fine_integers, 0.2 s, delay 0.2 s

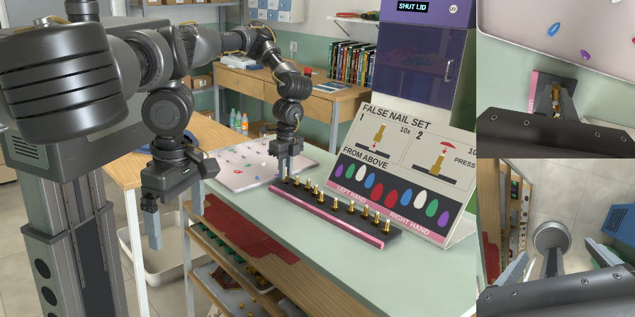R 362 -135 1097, 0 0 -100, 0 -100 0, 110. L 288 513 901, 0 0 -100, 37 93 0, 17. Base. Camera 754 -617 1489, -45 80 -40, 87 49 -1
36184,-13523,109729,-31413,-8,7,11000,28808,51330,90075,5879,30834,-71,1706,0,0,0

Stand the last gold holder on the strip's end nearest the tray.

36189,-13536,109724,-31411,-7,6,11000,28838,51320,88378,5882,30834,-69,905,16,3,3
